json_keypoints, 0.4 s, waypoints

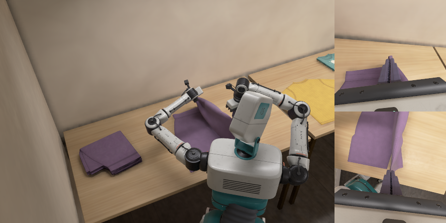R 357 69 1041, 7 7 -100, 68 -73 -1, 2. L 659 357 932, 74 10 -67, 49 -76 42, 4. Base. Camera -984 42 2278, 72 22 -66, 24 -97 -6
{"right": {"points": [349.2, 60.4, 1160.4, 349.8, 77.2, 1041.0, 365.0, 60.9, 1040.9]}, "left": {"points": [570.1, 345.1, 1012.3, 664.7, 348.1, 937.5, 652.9, 366.5, 927.2]}, "base": [0.0, 0.0, 0.000]}

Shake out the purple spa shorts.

{"right": {"points": [353.2, 34.4, 1160.1, 355.8, 50.3, 1040.8, 368.3, 34.7, 1040.6]}, "left": {"points": [593.8, 303.8, 1012.6, 687.8, 301.2, 937.4, 679.2, 317.1, 928.8]}, "base": [0.0, 0.0, 0.071]}
